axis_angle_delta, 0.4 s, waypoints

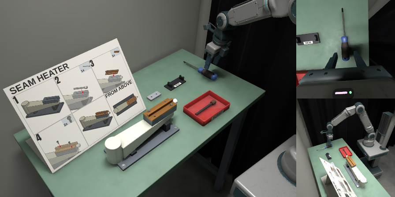R 592 -83 72, 17 2 -98, 10 -100 0, 52. Camera -62 712 730, 62 -43 -66, -57 -82 -1

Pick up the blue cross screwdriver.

position: -0.1 0.1 -0.5; rotation: -0.42 -0.30 -0.86 0.2
